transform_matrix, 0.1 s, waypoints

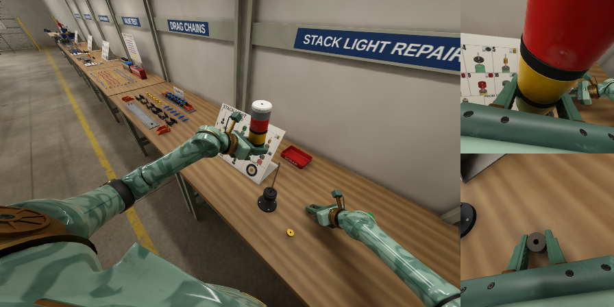R 553 -168 24, 52 44 -73, 64 -77 0, 27. L 530 108 311, 71 -57 -42, -62 -78 1, 55. Base. Camera 99 33 668, 67 29 -68, 40 -92 0
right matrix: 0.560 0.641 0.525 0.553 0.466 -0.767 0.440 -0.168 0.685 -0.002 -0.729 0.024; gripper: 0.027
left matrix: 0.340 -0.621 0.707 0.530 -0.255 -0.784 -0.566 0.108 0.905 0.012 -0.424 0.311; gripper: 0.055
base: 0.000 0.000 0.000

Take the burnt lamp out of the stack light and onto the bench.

right matrix: 0.558 0.648 0.518 0.552 0.474 -0.761 0.442 -0.168 0.681 -0.001 -0.732 0.022; gripper: 0.061
left matrix: 0.341 -0.628 0.699 0.530 -0.261 -0.778 -0.572 0.108 0.903 0.013 -0.429 0.312; gripper: 0.046
